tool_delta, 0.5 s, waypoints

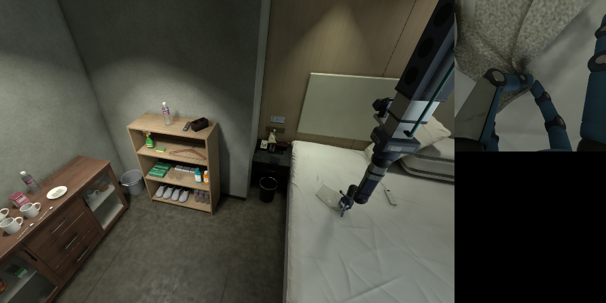R 1041 1510 1177, 0 100 0, 84 0 -54, 0, tips 0 -5 142, 103 0 139, -2 10 147, -103 0 138. Base. Camera 1529, 0 60 80, 100 0 0

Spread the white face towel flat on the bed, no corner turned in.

R500500500500500500542t500476505i512500490m503519500r488500490 B500500500
